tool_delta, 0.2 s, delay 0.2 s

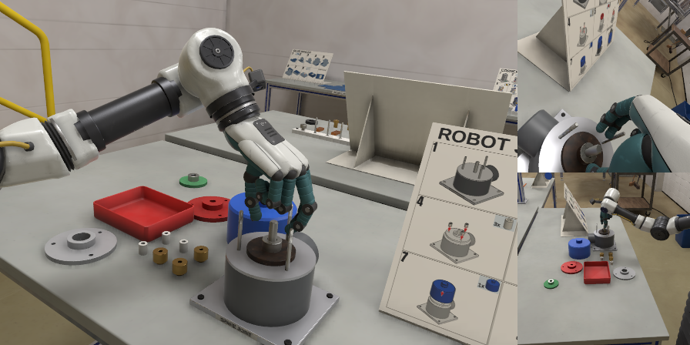R 40 245 519, 0 100 0, 89 0 -46, 40, tips 15 19 124, 24 74 125, 6 75 126, -10 40 66, -21 39 60. Base. Camera 387, 3 33 94, 100 -8 0

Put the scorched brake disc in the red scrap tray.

R499500510500500500501t500500500i500500500m501500499r500500500l500500500 B500500500
